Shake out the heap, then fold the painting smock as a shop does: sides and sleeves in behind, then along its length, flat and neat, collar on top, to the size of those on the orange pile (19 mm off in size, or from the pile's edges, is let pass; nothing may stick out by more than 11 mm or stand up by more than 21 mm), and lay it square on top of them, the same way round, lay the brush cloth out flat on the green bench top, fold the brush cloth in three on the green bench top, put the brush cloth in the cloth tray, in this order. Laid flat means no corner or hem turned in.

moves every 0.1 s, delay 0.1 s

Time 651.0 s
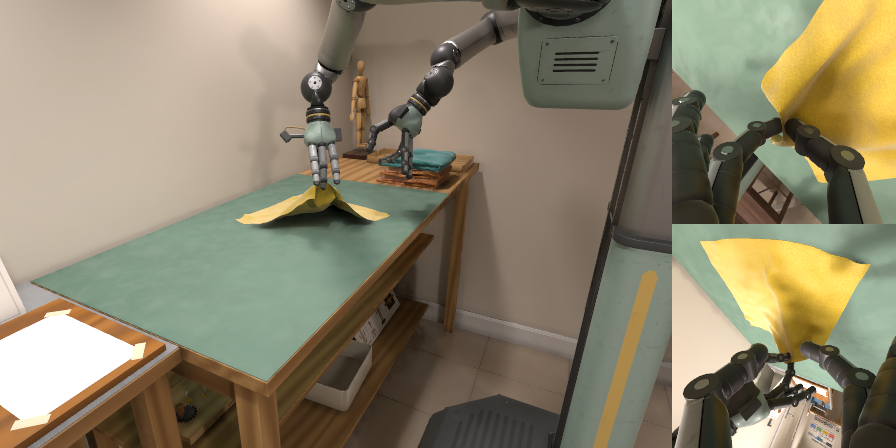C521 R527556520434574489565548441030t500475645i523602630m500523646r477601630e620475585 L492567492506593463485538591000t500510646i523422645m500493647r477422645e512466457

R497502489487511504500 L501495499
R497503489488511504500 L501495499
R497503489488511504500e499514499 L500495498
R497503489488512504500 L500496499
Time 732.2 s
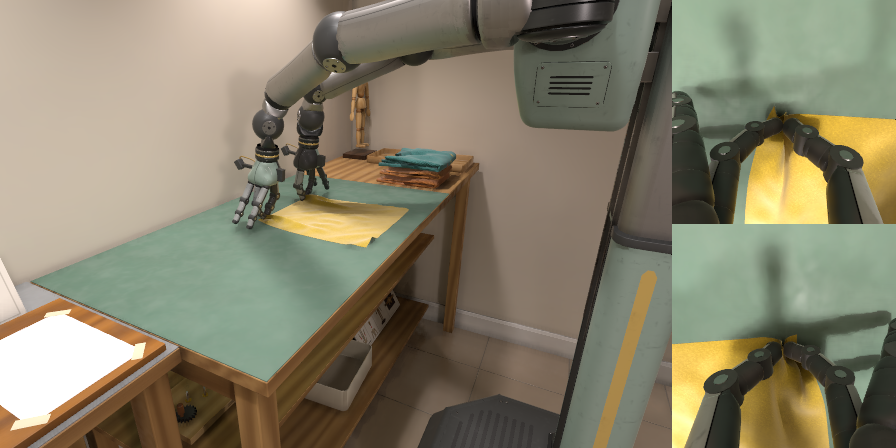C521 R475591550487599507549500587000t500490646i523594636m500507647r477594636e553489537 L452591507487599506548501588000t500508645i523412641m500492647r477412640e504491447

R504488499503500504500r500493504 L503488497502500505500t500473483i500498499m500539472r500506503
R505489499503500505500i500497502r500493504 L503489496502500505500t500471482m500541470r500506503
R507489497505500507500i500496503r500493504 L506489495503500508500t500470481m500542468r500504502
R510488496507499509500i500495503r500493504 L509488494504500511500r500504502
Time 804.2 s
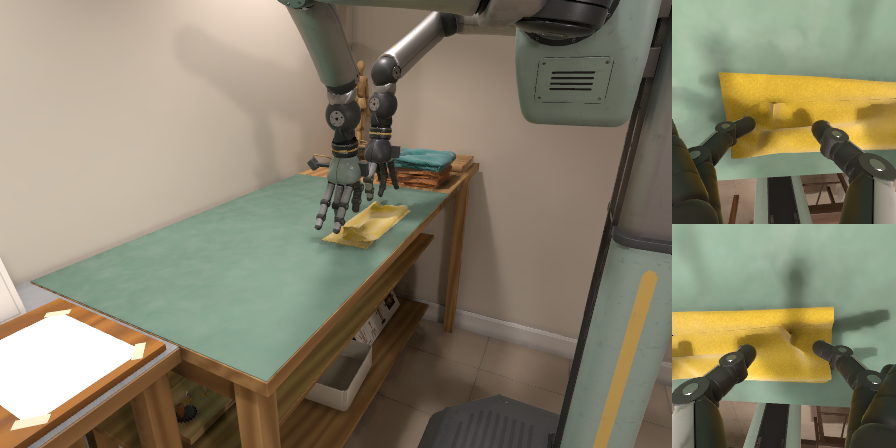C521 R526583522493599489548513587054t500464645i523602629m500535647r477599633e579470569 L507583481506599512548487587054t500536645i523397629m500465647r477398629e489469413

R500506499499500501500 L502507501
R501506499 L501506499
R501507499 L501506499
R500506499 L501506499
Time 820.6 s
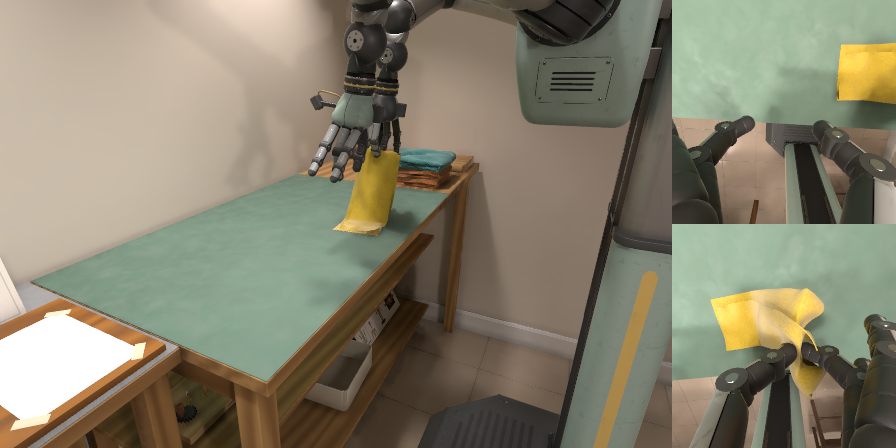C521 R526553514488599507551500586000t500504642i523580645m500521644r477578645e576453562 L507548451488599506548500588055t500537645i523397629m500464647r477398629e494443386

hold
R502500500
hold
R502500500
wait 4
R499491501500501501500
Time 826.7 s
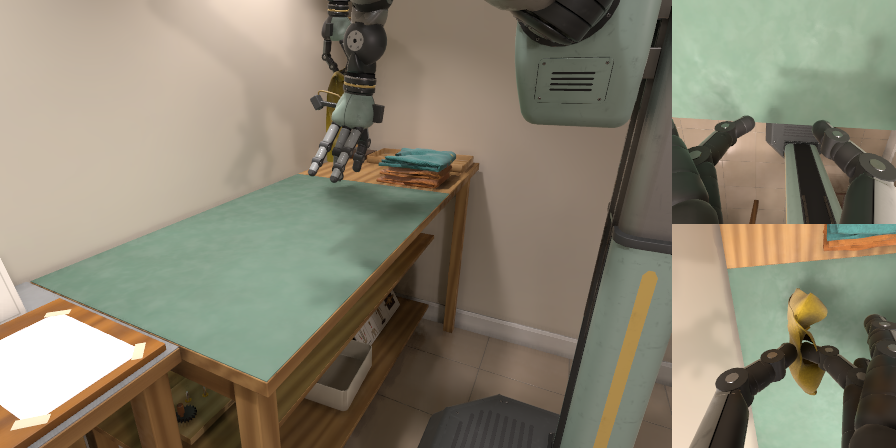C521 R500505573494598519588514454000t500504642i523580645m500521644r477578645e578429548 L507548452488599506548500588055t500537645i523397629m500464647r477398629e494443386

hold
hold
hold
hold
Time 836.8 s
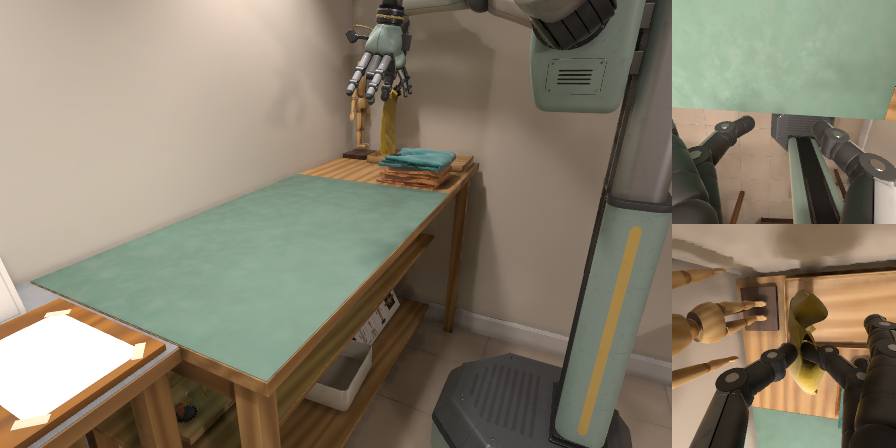C521 R555524687491596527587521456000t500504642i523580645m500521644r477578645e619450620 L524515495488599506548500588055t500537645i523397629m500464647r477398629e534428418

R503509497 L495483497
R506507496499500499500 L498492497
R508507495 L499495497
R508507494500500499500 L499496498
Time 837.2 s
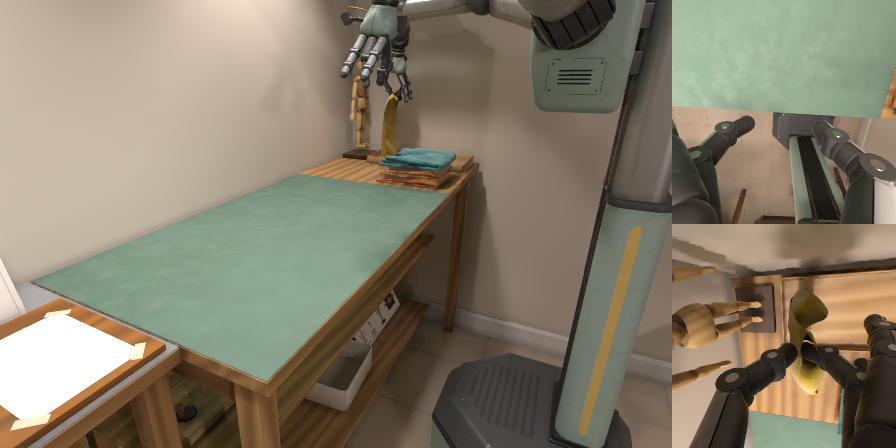C521 R556528687491596526588520456000t500504642i523580645m500521644r477578645e620452621 L522508494488599506548500588055t500537645i523397629m500464647r477398629e537426416

R509506494499501498500 L499496498
R508506495 L500496497
R507507495499500499500 L499496497
R508507494499500499500 L499496498
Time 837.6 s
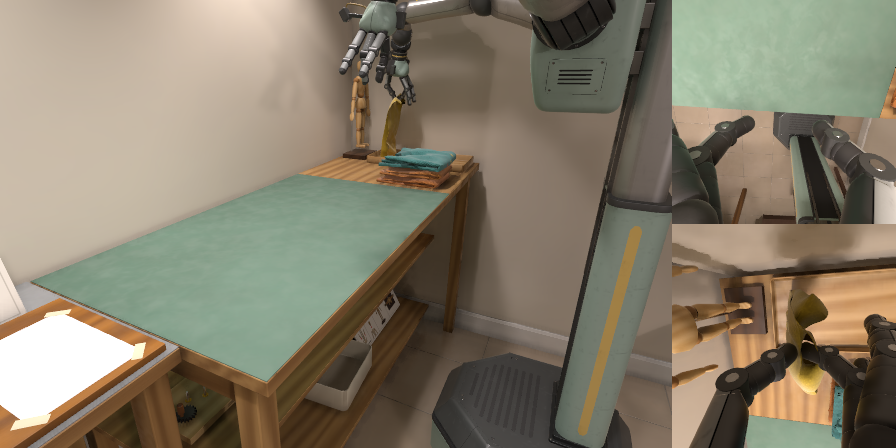C521 R559532685494597525588518455000t500504642i523580645m500521644r477578645e623452623 L521506494488599506548501588055t500537645i523397629m500464647r477398629e538425416

R509507495499500498500 L499495498
R508506495 L500495498
R508506495500501499500 L499496498e502496501
R508507495499501499500e502507503 L499496498
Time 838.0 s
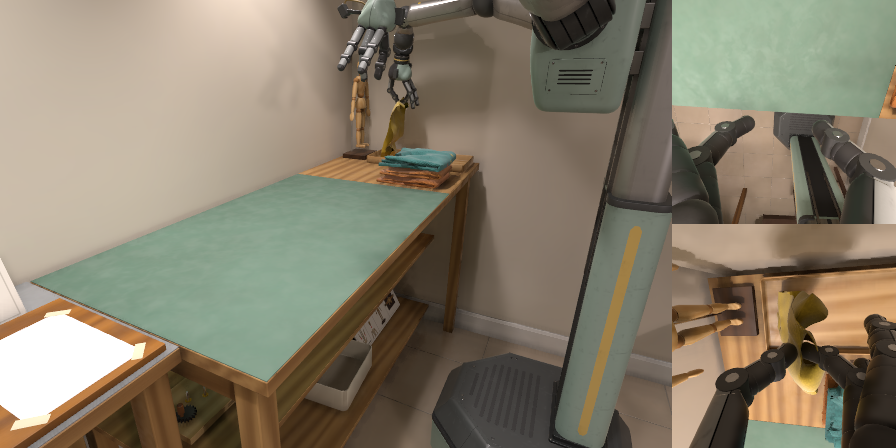C521 R562535683496597524588515455000t500504642i523580645m500521644r477578645e626453624 L520504493488599506548501588055t500537645i523397629m500464647r477398629e538425415

R508507494499500498500
R508507495499500498500
R508507495
R508507495499501499500
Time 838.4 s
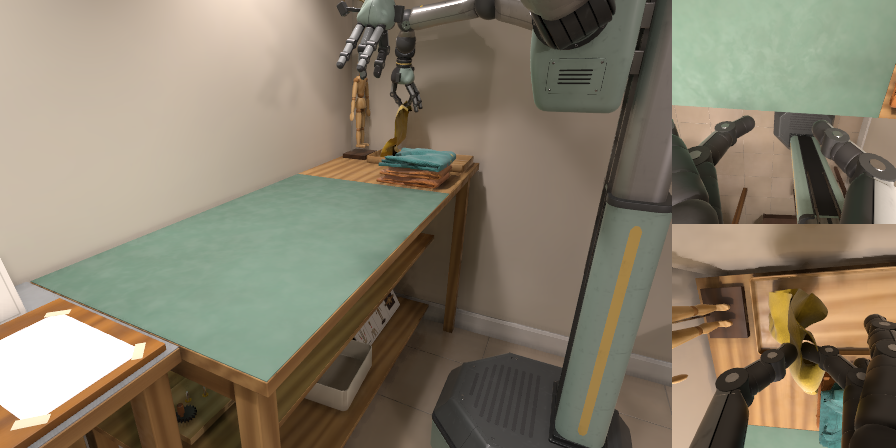C521 R565539682498597523588512455000t500504642i523580645m500521644r477578645e628455626 L520503493488599506548501588055t500537645i523397629m500464647r477398629e539424415

R508507495499501498500
R508507495499500498500 L501499498
R508507495499500498500
R509506494
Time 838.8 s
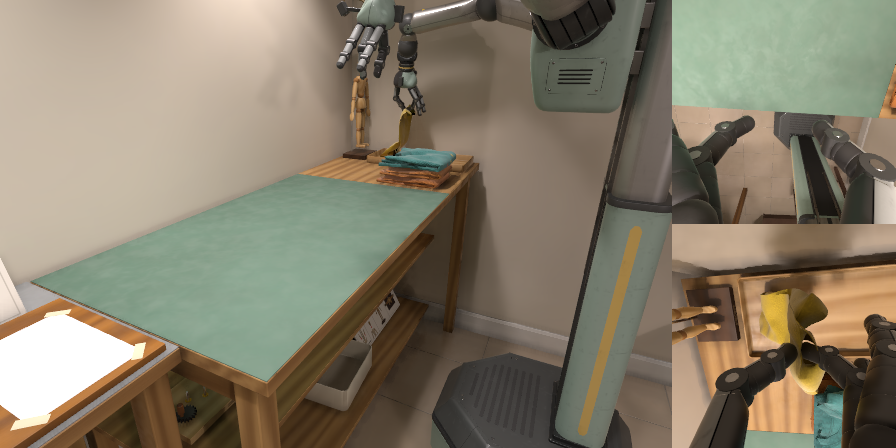C521 R568543680500598521588510454000t500504642i523580645m500521644r477578645e629456627 L520503493488599506548501588055t500537645i523397629m500464647r477398629e539424415

R509507494499501498500
R508507495
R508507495499500498500
R508507495
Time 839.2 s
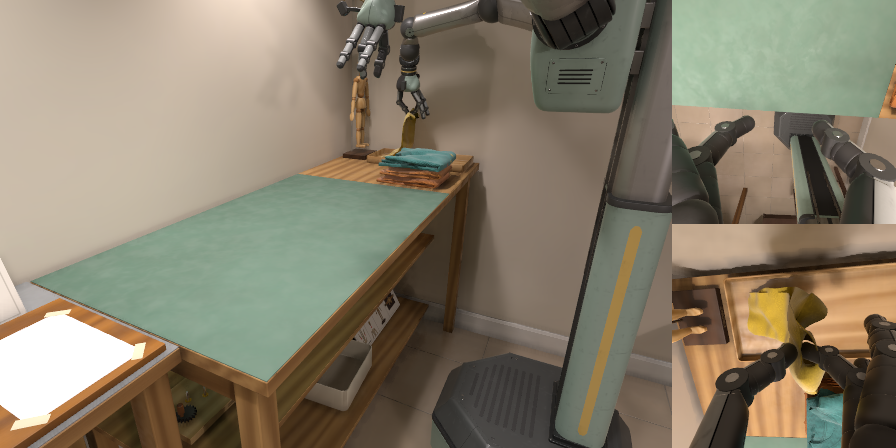C521 R572546678503598520588507453000t500504642i523580645m500521644r477578645e631457628 L520503493488599506548501588055t500537645i523397629m500464647r477398629e539424415

R508507495499500498500
R507506495
R504503496
hold
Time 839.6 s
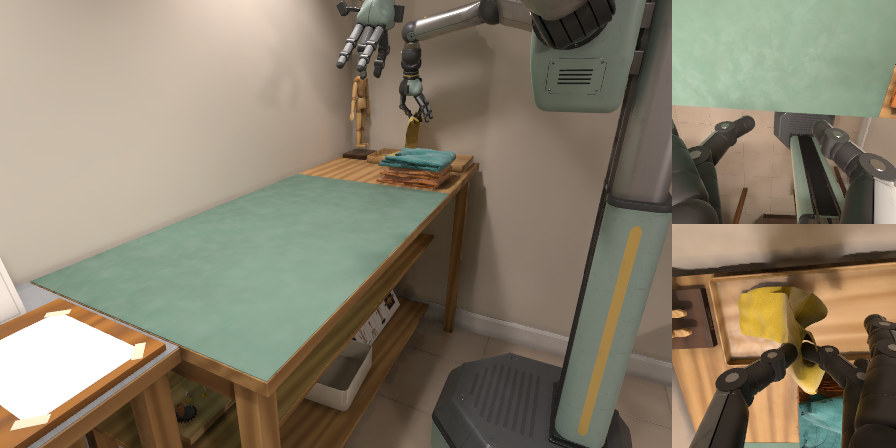C521 R575550676506598519588504453000t500504642i523580645m500521644r477578645e633458628 L520503493488599506548501588055t500537645i523397629m500464647r477398629e539424415

hold
hold
R497494501501500501500
R493489503501500502500
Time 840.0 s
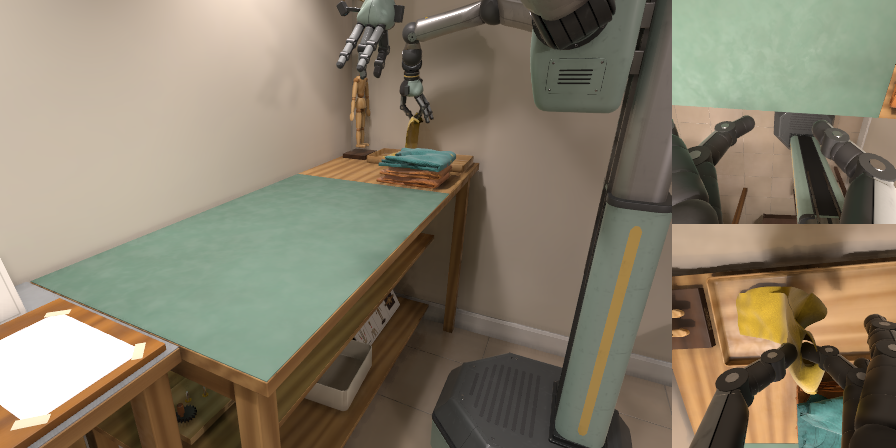C521 R575550676506598519588504453000t500504642i523580645m500521644r477578645e633459629 L520503493488599506548501588055t500537645i523397629m500464647r477398629e539424415

R491487504501500502500
R491487504502500503500
R491487503502499503500
R492487503502499503500
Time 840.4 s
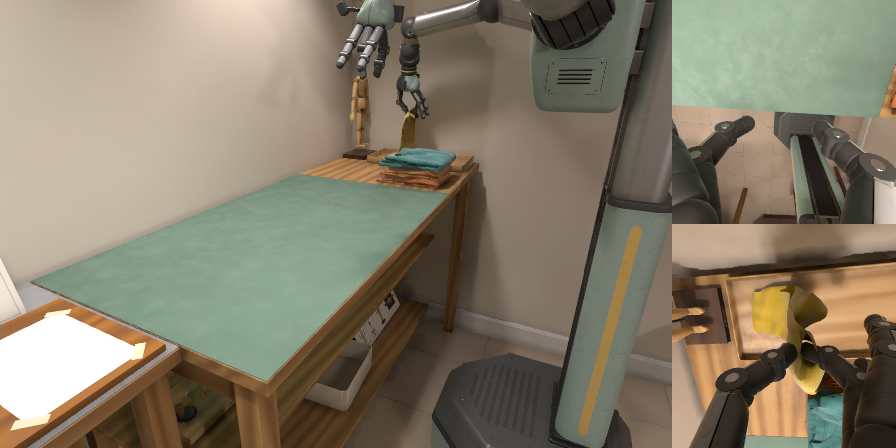C521 R571545678502598521588509453000t500504642i523580645m500521644r477578645e632457628 L520503493488599506548501588055t500537645i523397629m500464647r477398629e539424415

R491487504
R491487504502500502500
R490487503502499503500
R491486503501499503500
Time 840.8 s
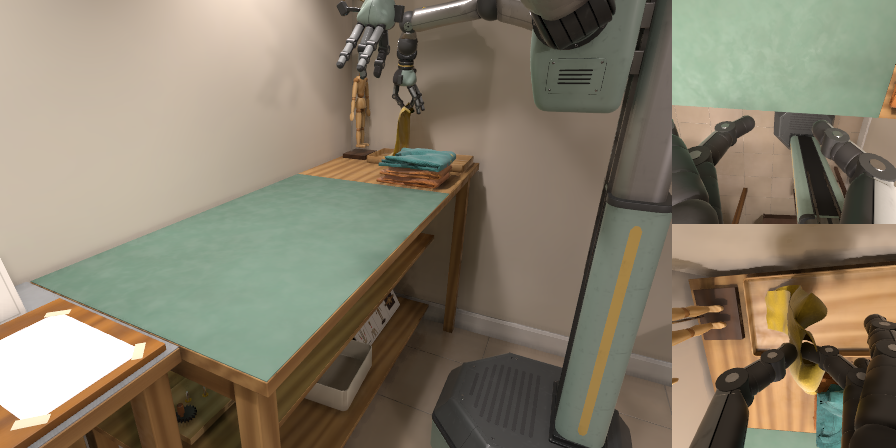C521 R566540681498597523588513454000t500504642i523580645m500521644r477578645e630455627 L520503493488599506548501588055t500537645i523397629m500464647r477398629e539424415

R492486503501499503500
R492487503502500503500
R493486503502500503500
R494485502501499503500
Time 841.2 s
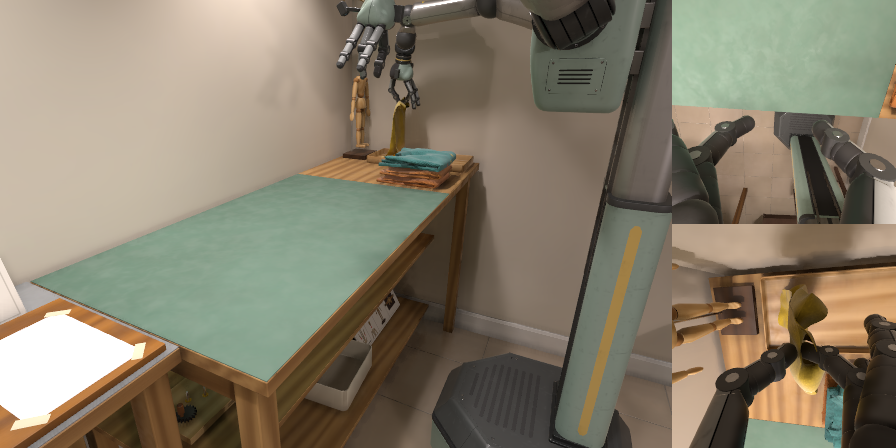C521 R562534683494597525588517455000t500504642i523580645m500521644r477578645e629454626 L520503493488599506548501588055t500537645i523397629m500464647r477398629e539424415

R494484502501499503500
R494484502501500503500
R495484502501500503500
R495484502501499503500
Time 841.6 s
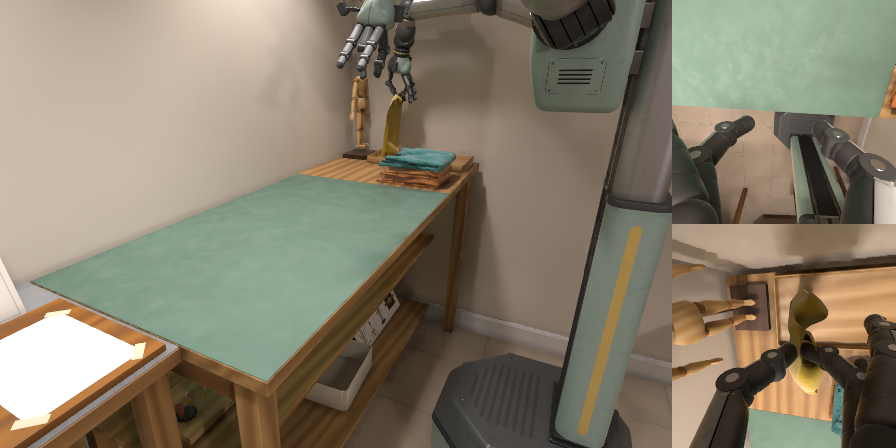C521 R559528684489596526587522456000t500504642i523580645m500521644r477578645e628452625 L520503493488599506548501588055t500537645i523397629m500464647r477398629e539424415

R495484502501499503500
R495484501501500503500
R495484501501500503500
R495484501501499503500
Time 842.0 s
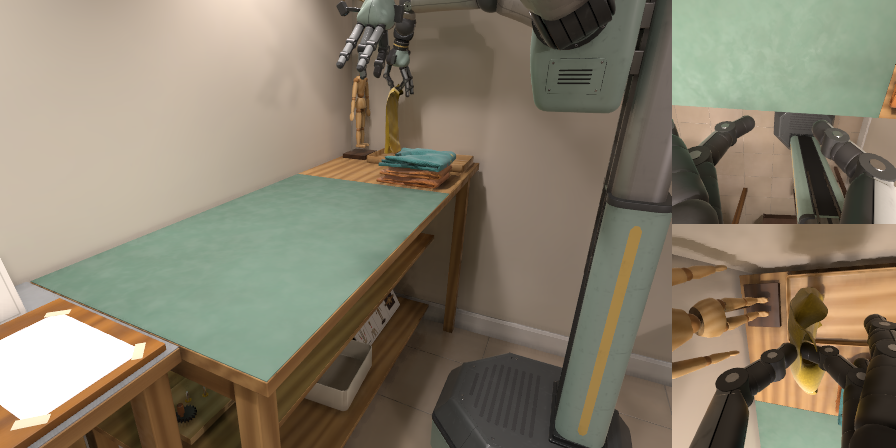C521 R556522686485595527587526457000t500504642i523580645m500521644r477578645e628450624 L520503493488599506548501588055t500537645i523397629m500464647r477398629e539424415

R494484501501499503500
R494485501501500503500
R497491500
R500496499500500501500
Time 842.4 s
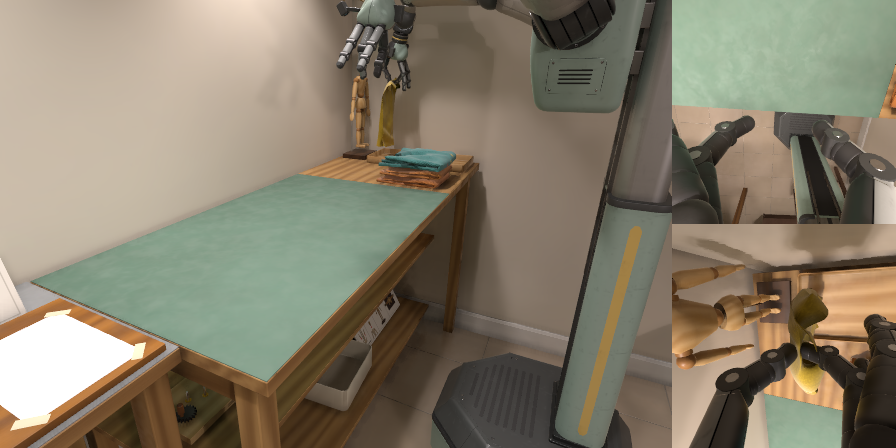C521 R553515687480594528586531458000t500504642i523580645m500521644r477578645e628448623 L520503493488599506548501588055t500537645i523397629m500464647r477398629e539424415

hold
hold
hold
hold
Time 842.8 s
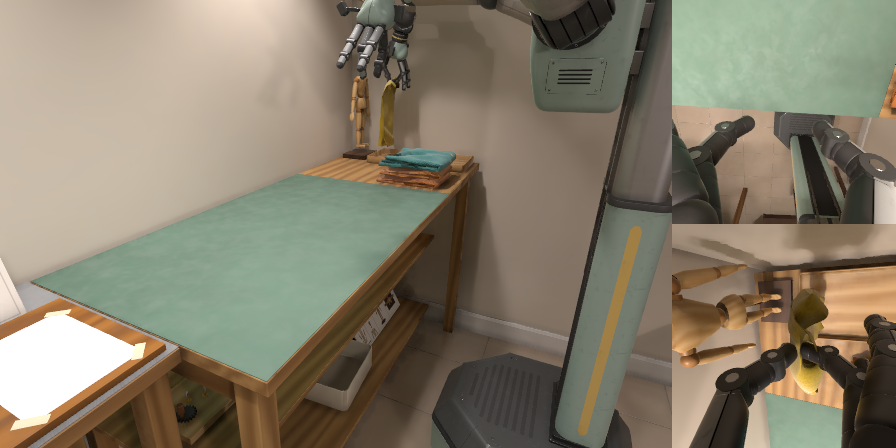C521 R553515687480594528585531458000t500504642i523580645m500521644r477578645e628447623 L520503493488599506548501588055t500537645i523397629m500464647r477398629e539424415

hold
hold
hold
hold
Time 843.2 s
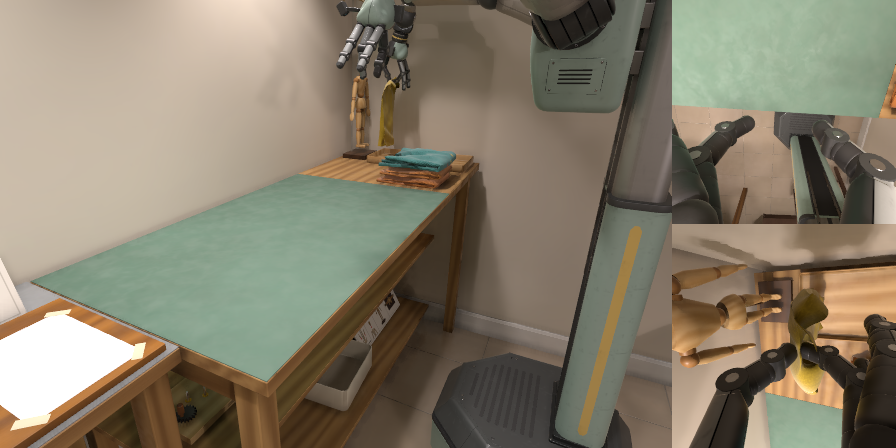C521 R553515687480594528585531458000t500504642i523580645m500521644r477578645e628447623 L520503493488599506548501588055t500537645i523397629m500464647r477398629e539424415

hold
hold
hold
hold
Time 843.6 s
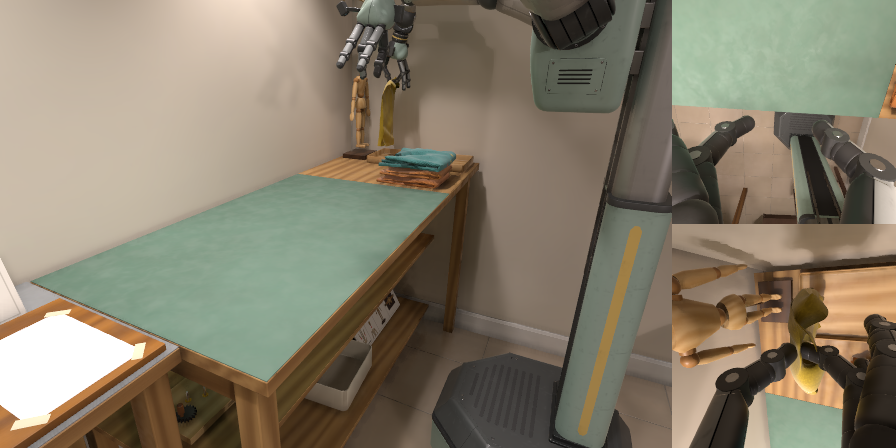C521 R553515687480594528585531458000t500504642i523580645m500521644r477578645e628447623 L520503493488599506548501588055t500537645i523397629m500464647r477398629e539424415

hold
hold
R497511503
R492523507
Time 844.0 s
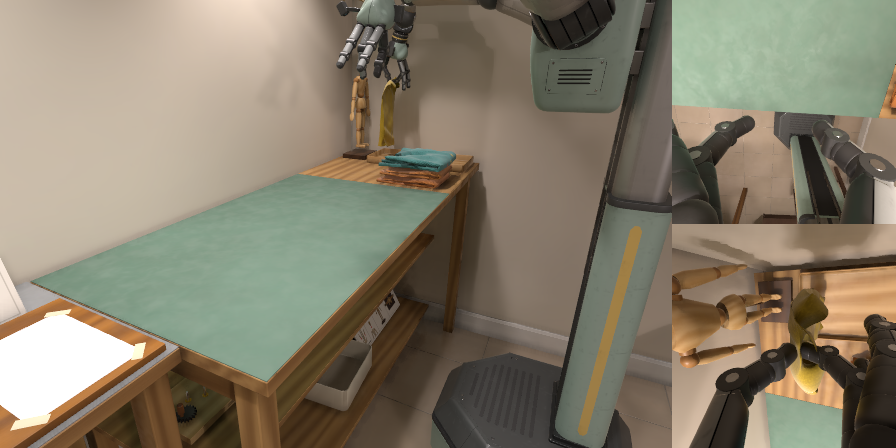C521 R553515687480594528585531458000t500504642i523580645m500521644r477578645e628447623 L520503493488599506548501588055t500537645i523397629m500464647r477398629e539424415

R489528507
R491525504
R513518491499500498500
R536512479498501495500
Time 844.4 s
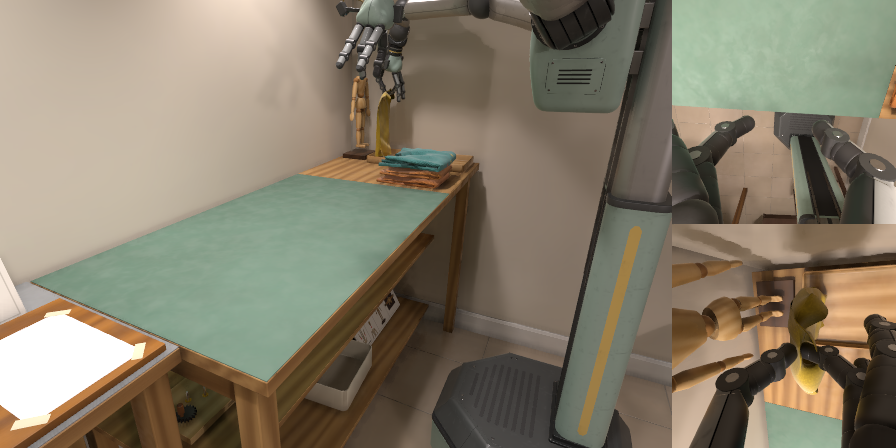C521 R549527690481594528586530458000t500504642i523580645m500521644r477578645e621454623 L519503493488599506548501588055t500537645i523397629m500464647r477398629e539424415

R544518477497501494500
R539530478495501493500
R532538481495502492500
R528540483496502492500
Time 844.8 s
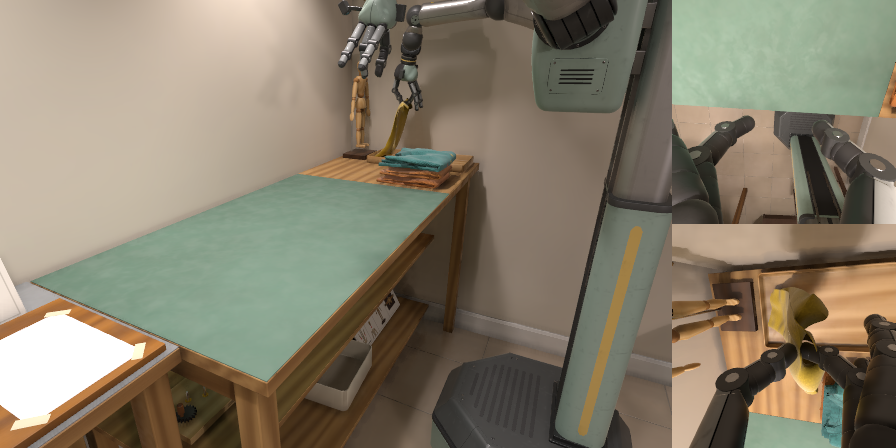C521 R567538680490597523587519455000t500504642i523580645m500521644r477578645e636455629 L521503493487599506548501588055t500537645i523397629m500464647r477398629e539424415

R527537484496501492500
R526531485496501493500
R522524488497501495500
R517517490498501496500
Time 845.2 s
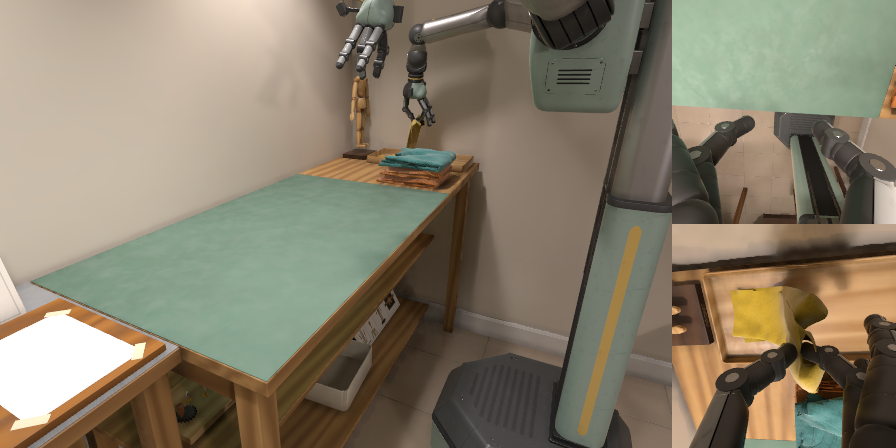C521 R578554674502598517588507453000t500504642i523580645m500521644r477578645e641461631 L520503493488599506548501588055t500537645i523397629m500464647r477398629e539424415

R509508494
R502502497499500499500 L500500499
hold
hold
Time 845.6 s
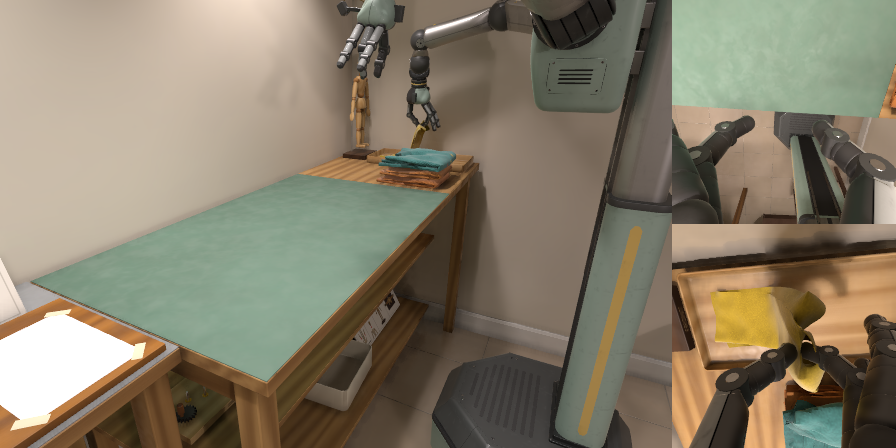C521 R581557672505599516588503452000t500504642i523580645m500521644r477578645e641463632 L520503493488599506548501588055t500537645i523397629m500464647r477398629e539424415

hold
hold
hold
hold
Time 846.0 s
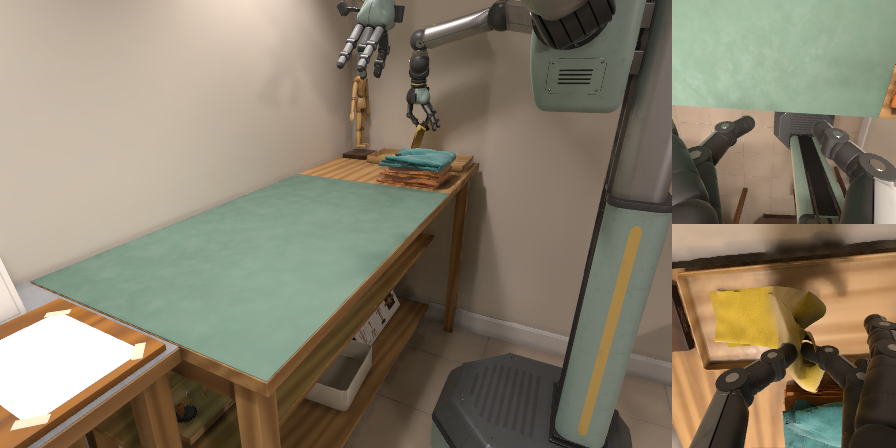C521 R581557672505599515588503452000t500504642i523580645m500521644r477578645e641463632 L520503493488599506548501588055t500537645i523397629m500464647r477398629e539424415

R505504497499500499500
R510510494499500498500
R513513494499501497500
R513513494498501497500
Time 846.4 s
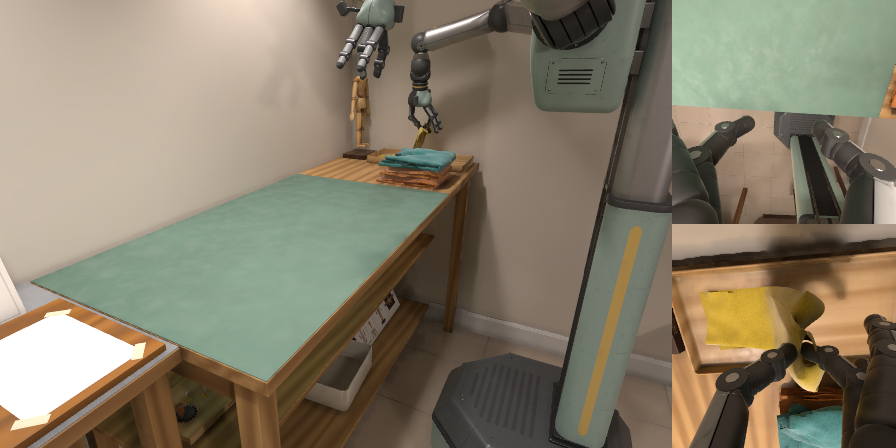C521 R584561671507599514588501452000t500504642i523580645m500521644r477578645e642464632 L520503493488599506548501588055t500537645i523397629m500464647r477398629e539424415

R512512494498501497500
R512512494498500497500
R512512494499500497500
R512512494499501497500
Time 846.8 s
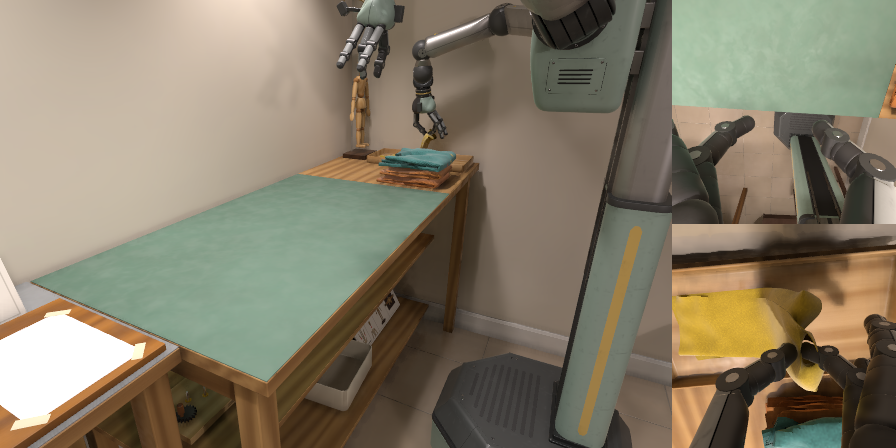C521 R589567668512599511587495451000t500504642i523580645m500521644r477578645e642467632 L520503493488599506548501588055t500537645i523397629m500464647r477398629e539424415

R512513493498501497500
R512513493498500497500
R510511494498500497500
R509509495498501497500
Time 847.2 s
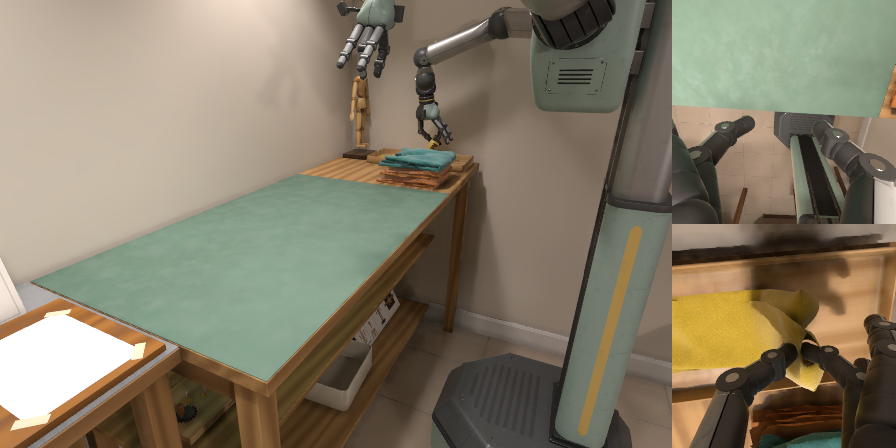C521 R594573666516598509586490451000t500504642i523580645m500521644r477578645e643469633 L520503493488599506548501588055t500537645i523397629m500464647r477398629e539424415

R509509494499501497500
R509509494499500497500
R509509494498500497500
R509508495498501497500
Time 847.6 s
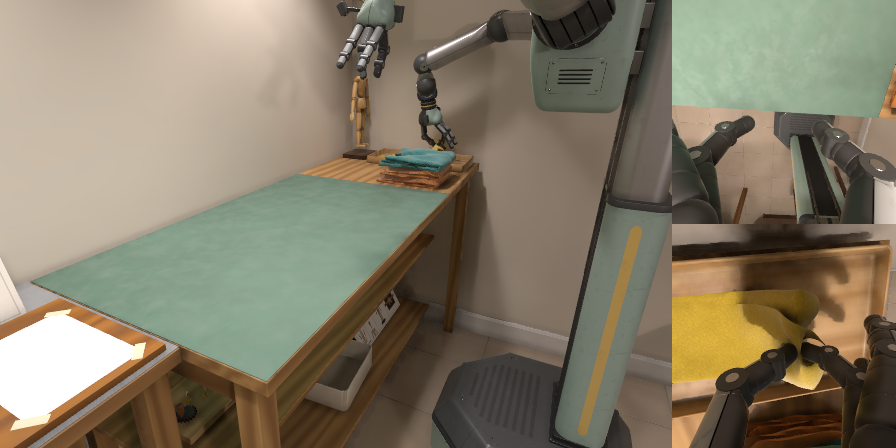C521 R598577664521598506585485450000t500504642i523580645m500521644r477578645e642472633 L520503493488599506548501588055t500537645i523397629m500464647r477398629e539424415

R510509495499501497500
R509509495499500497500
R505505496
hold
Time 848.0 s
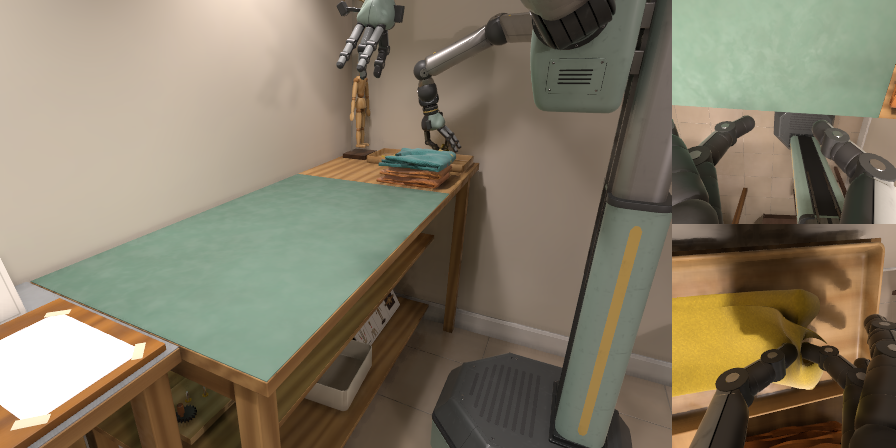C521 R602581662525597504584480450000t500504642i523580645m500521644r477578645e641474633 L520503493488599506548501588055t500537645i523397629m500464647r477398629e539424415

hold
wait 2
R498499501499501499500
R494500503499501497500
R492500503499500497500
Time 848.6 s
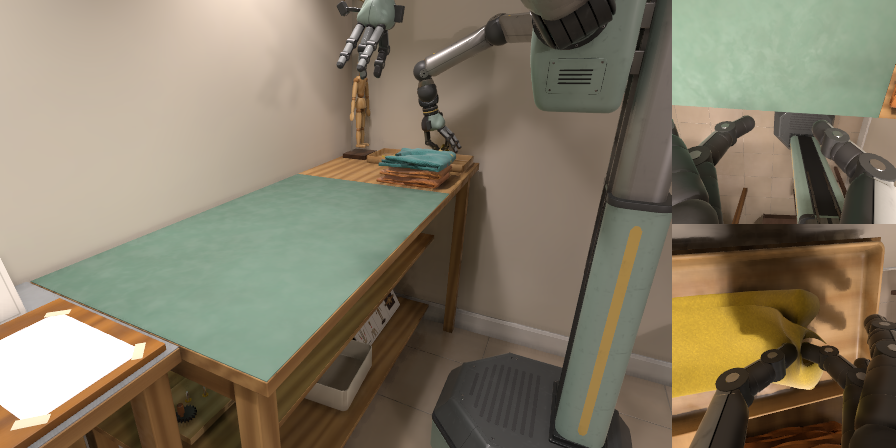C521 R602582662526597503584479450000t500504642i523580645m500521644r477578645e639474632 L520503493488599506548501588055t500537645i523397629m500464647r477398629e539424415

R491499503498500497500
R492499503498501497500
R492499502499501497500
R493499502499500497500
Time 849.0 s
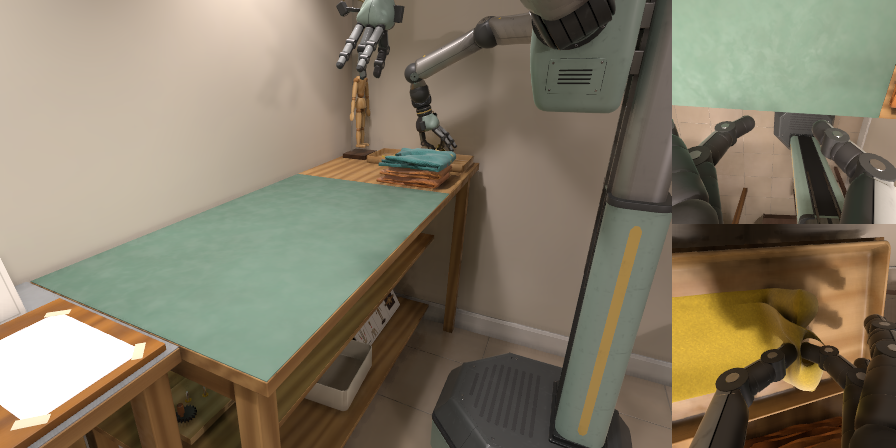C521 R598582664531595500582473450000t500504642i523580645m500521644r477578645e629477630 L520503493488599506548501588055t500537645i523397629m500464647r477398629e539424415

R493499502499500497500
hold
R499499499
hold
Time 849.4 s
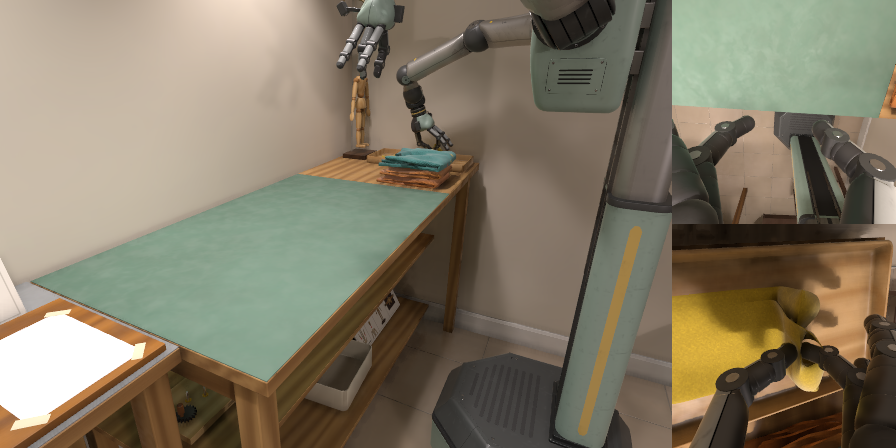C521 R595582665534594499581469450000t500504642i523580645m500521644r477578645e621479626 L520503493488599506548501588055t500537645i523397629m500464647r477398629e539424415

hold
hold
hold
hold
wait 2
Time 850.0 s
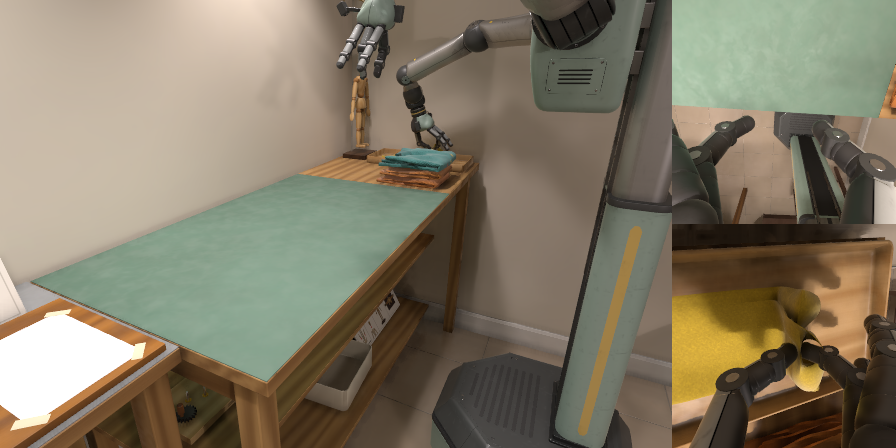C521 R595582666534594499581470450000t500504642i523580645m500521644r477578645e621479626 L520503493488599506548501588055t500537645i523397629m500464647r477398629e539424415

hold
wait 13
R507498496499501499500
R514497493498501497500
R516498493498501496500
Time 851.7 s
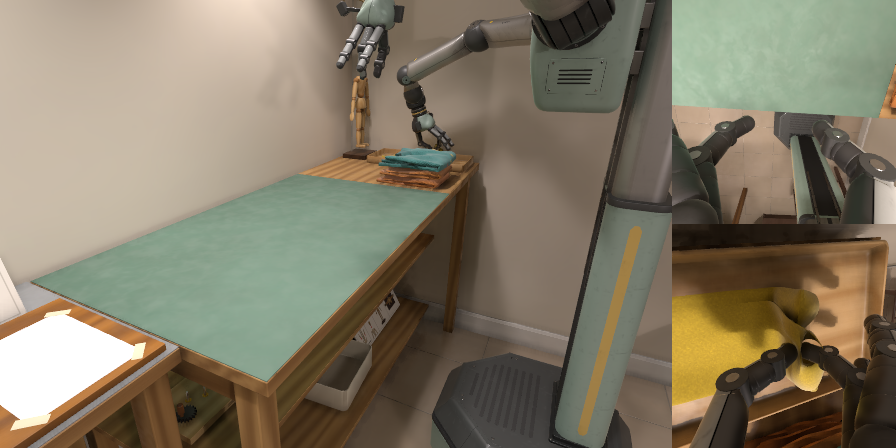C521 R596582665536593497580468450000t500504642i523580645m500521644r477578645e621479627 L520503493488599506548501588055t500537645i523397629m500464647r477398629e539424415

R515498493498501496500
R514498492497501496500
R513498492498500496500
R509502494499500497500
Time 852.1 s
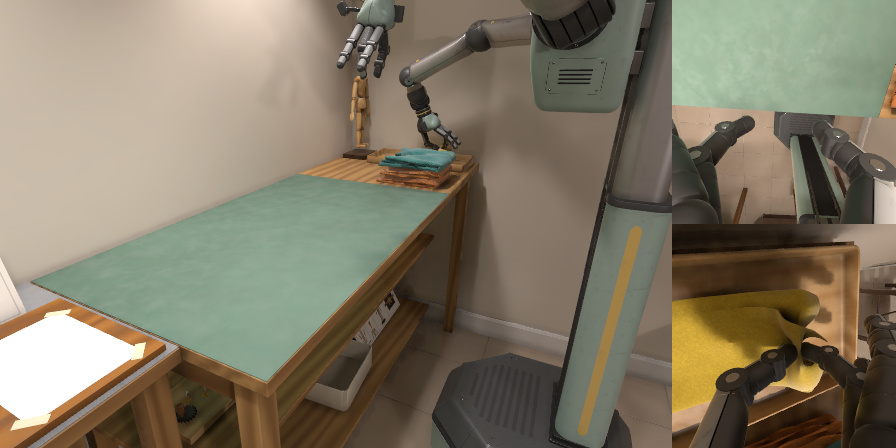C521 R603581662541591494578461450000t500504642i523580645m500521644r477578645e623479627 L520503493488599506548501588055t500537645i523397629m500464647r477398629e539424415

R503505497
R500507499
R499507500
R499507499
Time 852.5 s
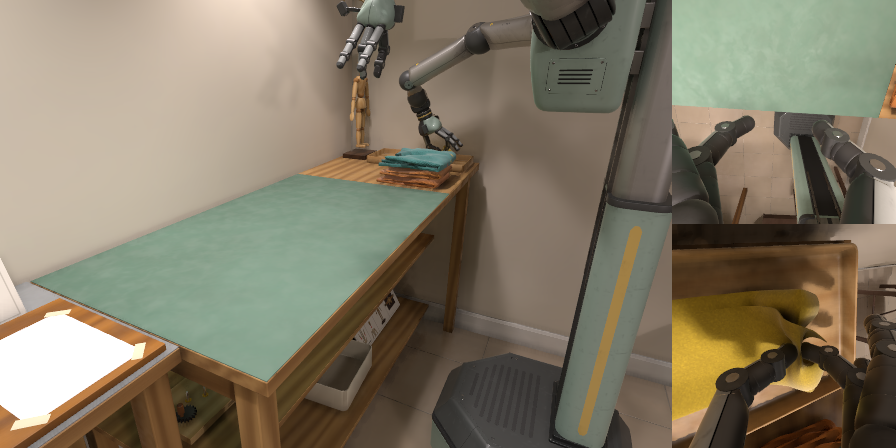C521 R604584661543590493577460450000t500504642i523580645m500521644r477578645e622481627 L520503493488599506548501588055t500537645i523397629m500464647r477398629e539424415

R499506499
R499505500
R499506500
hold
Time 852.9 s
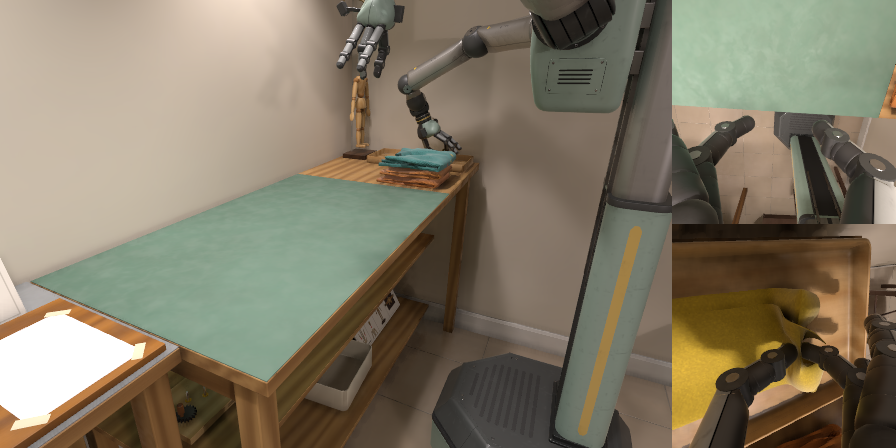C521 R603587662543590493577460450000t500504642i523580645m500521644r477578645e620484626 L520503493488599506548501588055t500537645i523397629m500464647r477398629e539424415

hold
hold
hold
R501499499
R503500499501500502500
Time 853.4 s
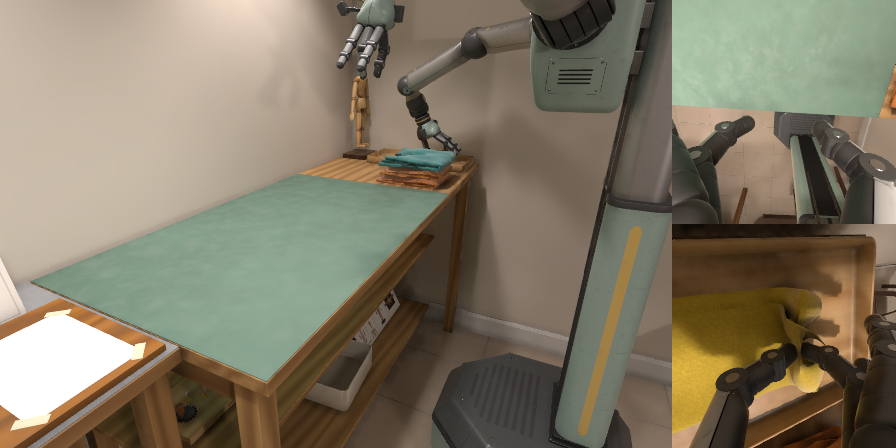C521 R603588662543590493577460450000t500504642i523580645m500521644r477578645e619485625 L520503493488599506548501588055t500537645i523397629m500464647r477398629e539424415

R504502498502499505500
R505502497504499506500
R506502496504499507500
R504500497503499506500
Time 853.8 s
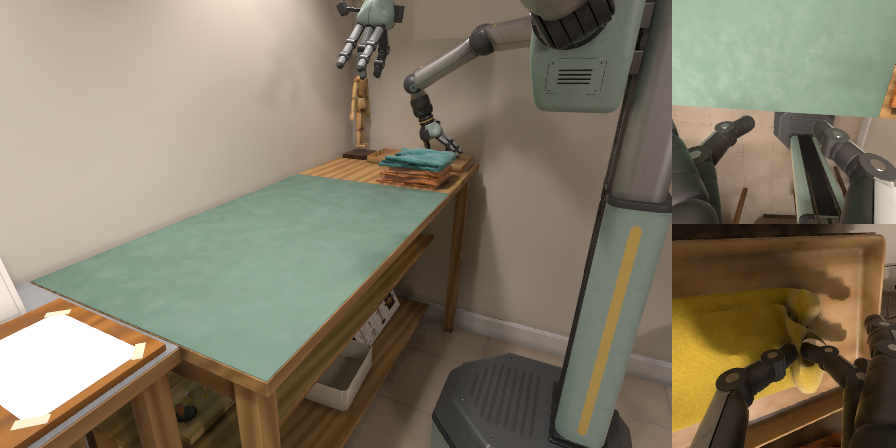C521 R604589661537593497580467450000t500504642i523580645m500521644r477578645e627482629 L520503493488599506548501588055t500537645i523397629m500464647r477398629e539424415

hold
hold
hold
hold
